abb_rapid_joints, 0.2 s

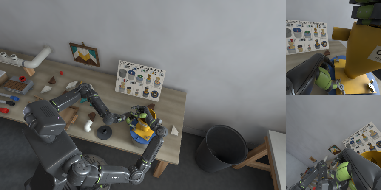R joints 54 35 -19 83 128 -79 32, 468 -131 391, -61 79 -5, 79 61 6, 5, tips 15 32 125, 15 61 126, 6 43 74, -10 40 67, -22 39 60. L joints 82 8 -90 104 28 -81 141, 504 -133 188, 31 -62 -72, -90 -44 0, 27, tips 14 -17 124, 15 -74 126, 7 -43 74, -10 -40 66, -22 -39 60. Torso joints 402. Base. Camera 71 -547 1314, 46 40 -80, 73 -68 7
T_ROB_R: MoveAbsJ [54.0,34.7,-19.3,82.6,127.6,-79.5,32.4], vmax, fine, tool0;
T_ROB_R: g_MoveTo 4.9;
T_ROB_R: Set_thumb [14.8,32.4,124.5];
T_ROB_R: Set_index [15.3,61.1,125.8];
T_ROB_R: Set_middle [6.3,43.4,74.4];
T_ROB_R: Set_ring [-9.9,39.9,66.8];
T_ROB_R: Set_little [-21.8,38.5,60.1];
T_ROB_L: MoveAbsJ [82.0,8.5,-89.9,103.6,28.0,-81.1,141.0], vmax, fine, tool0;
T_ROB_L: g_MoveTo 27.2;
T_ROB_L: Set_thumb [14.3,-16.6,124.2];
T_ROB_L: Set_index [15.2,-74.2,125.6];
T_ROB_L: Set_middle [6.6,-43.4,74.4];
T_ROB_L: Set_ring [-10.1,-40.4,65.8];
T_ROB_L: Set_little [-21.6,-38.8,59.7];
Set_torso [402.3];
Set_base [0.0,0.0,0.0];

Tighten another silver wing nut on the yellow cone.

T_ROB_R: MoveAbsJ [51.4,34.2,-19.5,82.4,128.4,-79.0,33.8], vmax, fine, tool0;
T_ROB_R: g_MoveTo 4.7;
T_ROB_R: Set_thumb [14.6,31.8,123.9];
T_ROB_R: Set_index [15.0,60.9,125.8];
T_ROB_R: Set_middle [6.2,43.2,74.8];
T_ROB_R: Set_ring [-9.8,40.0,65.9];
T_ROB_R: Set_little [-23.7,38.4,62.1];
T_ROB_L: MoveAbsJ [82.0,7.5,-89.8,101.5,28.0,-80.4,140.4], vmax, fine, tool0;
T_ROB_L: g_MoveTo 13.0;
T_ROB_L: Set_thumb [17.7,-24.2,123.3];
T_ROB_L: Set_index [15.2,-73.5,125.5];
T_ROB_L: Set_ring [-10.2,-40.5,65.9];
T_ROB_L: Set_little [-21.1,-38.5,60.2];
Set_base [0.1,-0.2,0.0];
